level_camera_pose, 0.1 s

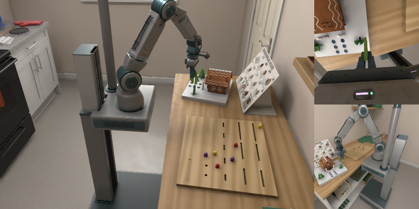R 203 813 1563, 0 100 -1, -37 -1 -93, 6. Base. Camera 984, -1 55 84, 100 1 0
R551703641500600499463499407006 B500500500

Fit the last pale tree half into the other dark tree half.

R552706646500600500466500406004
